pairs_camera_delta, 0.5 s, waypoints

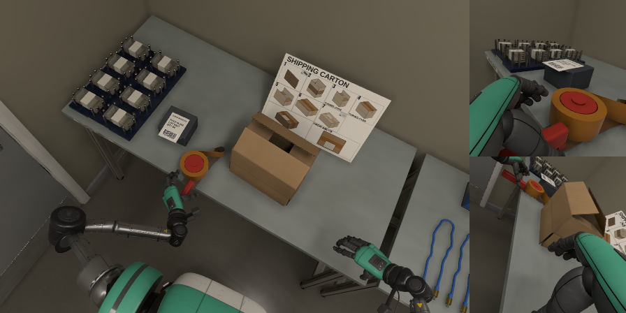R 354 324 1097, -20 29 94, -64 -76 10, 96, tips 15 -12 123, 21 105 125, 4 106 125, -13 106 122, -28 105 102. L -178 101 1313, 34 -35 87, 67 74 4, 95, tips 15 9 124, 21 -102 125, 4 -102 125, -13 -102 122, -27 -99 105. Base. Camera 2122, 8 -42 -91

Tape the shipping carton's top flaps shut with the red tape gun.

R: position x=+0 y=+0 z=+0 grip=-1 thumb thumb_x=+0 thumb_y=+0 thumb_z=+1 index index_x=+0 index_y=+2 index_z=+0 middle middle_x=+0 middle_y=-1 middle_z=+1 ring ring_x=+0 ring_y=+1 ring_z=+0 little little_x=+0 little_y=+0 little_z=+0 | L: position x=+8 y=-20 z=-35 rotation rx=-10.7 ry=-7.1 rz=+6.8 grip=+1 thumb thumb_x=+0 thumb_y=+4 thumb_z=-1 index index_x=+0 index_y=-4 index_z=-1 middle middle_x=+0 middle_y=-4 middle_z=+0 ring ring_x=+0 ring_y=-5 ring_z=-1 little little_x=+0 little_y=-5 little_z=-3 | base forward=+0 left=+0 turn_left=+0.0
